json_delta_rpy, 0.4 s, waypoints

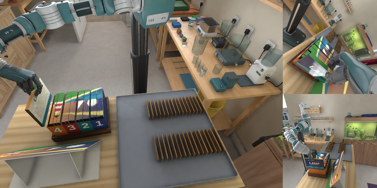R 283 -670 269, 25 -6 -97, 21 98 0, 9, tips 15 36 124, 23 59 125, 6 60 125, -10 43 56, -22 41 51. Base. Camera 856 -416 757, -60 27 -76, 40 92 1

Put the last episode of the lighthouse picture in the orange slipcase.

{"arm": {"position": {"x": 3.2, "y": 28.0, "z": -1.5}, "rotation": {"roll": 0.0, "pitch": -1.7, "yaw": 0.0}, "grip": 0.00, "thumb": {"thumb_x": 2.0, "thumb_y": 18.9, "thumb_z": -7.0}, "index": {"index_x": -1.8, "index_y": -10.0, "index_z": -3.4}, "middle": {"middle_x": -0.6, "middle_y": -8.4, "middle_z": -3.8}, "ring": {"ring_x": -0.2, "ring_y": 0.3, "ring_z": -0.1}, "little": {"little_x": 0.4, "little_y": 0.0, "little_z": 0.0}}, "base": {"forward": 0.0, "left": -0.1, "turn_left": 0.0}}
